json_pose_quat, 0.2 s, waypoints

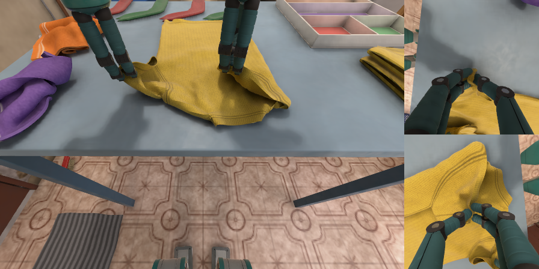R 432 -56 60, -8 2 -100, -95 31 9, 0, tips 0 -8 144, 12 7 145, -12 7 146. L 424 140 56, 0 0 -100, 95 31 0, 0, tips 0 9 147, 12 -6 148, -12 -4 148. Base. Head 0 56. Camera 179 0 207, 56 0 -83, 0 -100 0
{"right": {"position": [0.432, -0.056, 0.060], "rotation": [0.027, 0.587, -0.809, -0.035], "gripper": 0.000, "thumb": [0.000, -0.008, 0.144], "index": [0.012, 0.007, 0.145], "middle": [-0.012, 0.007, 0.146]}, "left": {"position": [0.424, 0.140, 0.056], "rotation": [0.000, -0.586, -0.810, 0.001], "gripper": 0.000, "thumb": [0.000, 0.009, 0.147], "index": [0.012, -0.006, 0.148], "middle": [-0.012, -0.004, 0.148]}, "base": [0.000, 0.000, 0.000], "head": [-0.001, 0.980]}

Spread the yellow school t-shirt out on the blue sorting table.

{"right": {"position": [0.432, -0.064, 0.072], "rotation": [0.022, 0.574, -0.818, -0.026], "thumb": [0.000, -0.003, 0.142], "index": [0.012, 0.003, 0.144], "middle": [-0.012, 0.003, 0.144]}, "left": {"position": [0.424, 0.143, 0.057], "thumb": [0.000, -0.004, 0.141], "index": [0.012, 0.004, 0.143], "middle": [-0.012, 0.006, 0.143]}}
